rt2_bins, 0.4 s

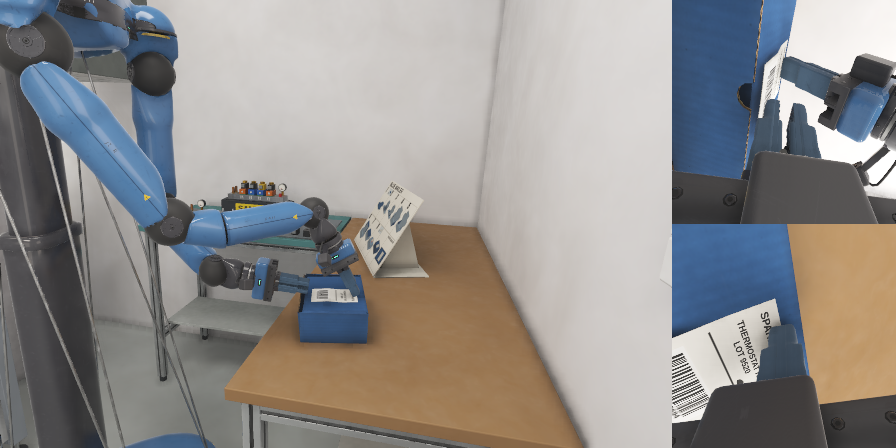R 631 24 92, 48 1 -88, 88 3 48, 0. L 505 19 101, 99 3 -15, 15 0 99, 9. Base. Camera 583 -922 507, 0 97 -25, 100 1 3

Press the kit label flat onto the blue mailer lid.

0 128 128 128 128 128 128 255 95 149 141 128 128 128 140 128 128 128
